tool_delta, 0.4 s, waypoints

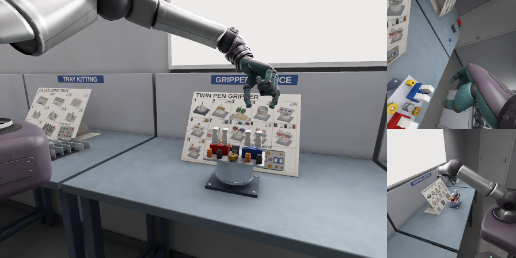R 187 60 570, -15 88 -45, 93 -3 -37, 29, tips 15 16 124, 15 77 125, 6 44 74, -10 41 66, -21 39 60. Base. Camera 311, 0 23 97, 100 -1 0

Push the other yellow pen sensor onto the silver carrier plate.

R474501502500500500501t500500500i500500500m500500500r500500500l499500500 B500500500
